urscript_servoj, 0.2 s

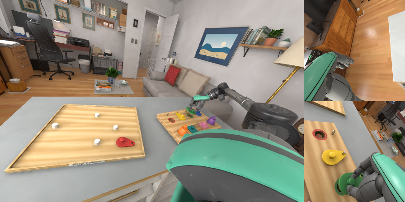R joints 87 114 -83 50 138 -80 -80, 225 -771 88, 1 0 -100, 98 20 1, 6, tips 15 32 124, 16 60 125, 6 45 63, -10 42 56, -22 42 51. L joints 126 55 -53 109 89 -116 51, 447 220 385, 0 0 -100, -100 0 0, 96, tips 15 12 123, 21 -106 124, 4 -106 125, -13 -107 122, -28 -104 102. Torso joints 151. Base. Head -55 20. Camera 178 -77 415, 43 -77 -47, -79 -57 21
servoj([1.5194, 1.9862, -1.4429, 0.8669, 2.4159, -1.3884, -1.3943]) # right
rq_move(240) # right
set_thumb([0.015, 0.032, 0.124]) # right
set_index([0.016, 0.060, 0.125]) # right
set_middle([0.006, 0.045, 0.063]) # right
set_ring([-0.010, 0.042, 0.056]) # right
set_little([-0.022, 0.042, 0.051]) # right
servoj([2.2047, 0.9560, -0.9275, 1.8985, 1.5517, -2.0165, 0.8883]) # left
rq_move(0) # left
set_thumb([0.015, 0.012, 0.123]) # left
set_index([0.021, -0.106, 0.124]) # left
set_middle([0.004, -0.106, 0.125]) # left
set_ring([-0.013, -0.107, 0.122]) # left
set_little([-0.028, -0.104, 0.102]) # left
set_torso([0.151])
set_base([0.000, 0.000, 0.0000])
set_head([-0.9640, 0.3542])

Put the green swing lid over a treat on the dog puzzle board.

servoj([1.5254, 1.9857, -1.4568, 0.8717, 2.4147, -1.3820, -1.4166]) # right
rq_move(255) # right
set_thumb([0.016, 0.041, 0.121]) # right
set_index([0.017, 0.051, 0.122]) # right
set_middle([0.006, 0.045, 0.062]) # right
set_ring([-0.010, 0.042, 0.057]) # right
